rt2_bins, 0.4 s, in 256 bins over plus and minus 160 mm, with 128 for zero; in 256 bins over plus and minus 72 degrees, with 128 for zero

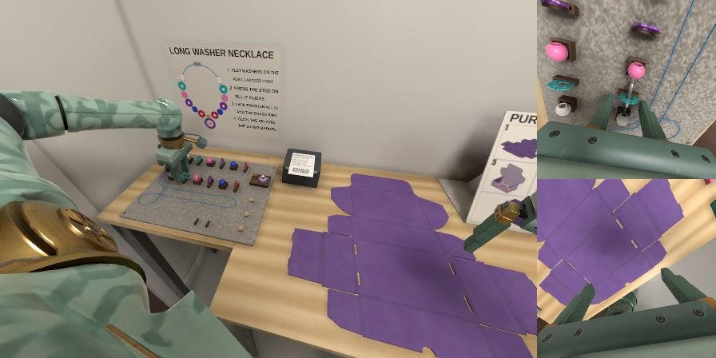R 467 -162 175, 0 0 -100, 0 -100 0, 110. L 358 588 28, -5 10 -99, -91 -42 0, 41. Base. Head 38 42. Camera 148 52 453, 58 46 -67, 62 -79 0

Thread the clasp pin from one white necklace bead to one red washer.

0 128 128 128 128 128 128 0 135 111 126 128 128 128 159 128 128 128 128 128
